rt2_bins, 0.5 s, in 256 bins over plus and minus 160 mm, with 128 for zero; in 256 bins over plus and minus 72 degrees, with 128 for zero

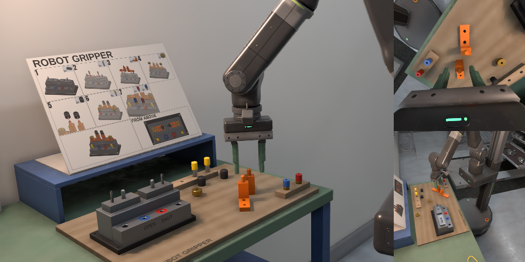R 475 50 940, 0 0 -100, 83 55 0, 48. Base. Camera -28 998 1308, 55 -80 -25, -83 -55 -6

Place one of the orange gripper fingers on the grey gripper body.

0 128 128 105 128 128 127 143 128 128 128
